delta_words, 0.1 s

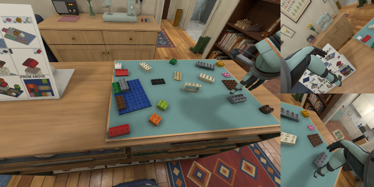R 402 271 262, -1 100 0, 94 1 33, 77, tips 13 -6 105, 18 84 105, 3 84 105. L -323 13 209, 0 100 0, 14 0 -99, 81, tips 13 10 103, 18 -89 104, 3 -90 105. Base. Head -9 32. Camera 345, 4 77 64, 100 -5 0

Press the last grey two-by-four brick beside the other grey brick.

R right 21 down 19 near 3 cw 5 close 1t500500500m500500500 L right 0 B500500500
